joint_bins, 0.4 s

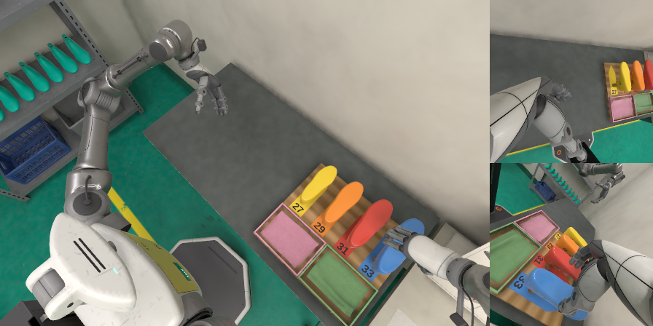R joints 105 96 -121 80 -27 70 75, 564 -485 204, 17 -2 -98, 10 100 0, 78, tips 11 4 134, 25 98 135, 7 98 135, -12 99 132. L joints 66 66 -29 104 120 -98 85, 551 200 286, -62 -62 -49, -65 5 75, 104, tips 9 10 133, 25 -112 135, 7 -113 136, -12 -113 131. Torso joints 605. Base. Camera 274 -237 978, 26 31 -91, 65 -76 -7

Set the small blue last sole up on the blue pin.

146 143 135 140 113 142 148 210 128 126 128 128 130 128 128 130 128 128 130 128 128 128 128 128 128 128 128 255 128 128 128 128 128 128 128 128 128 128 128 128 128 128 128 128
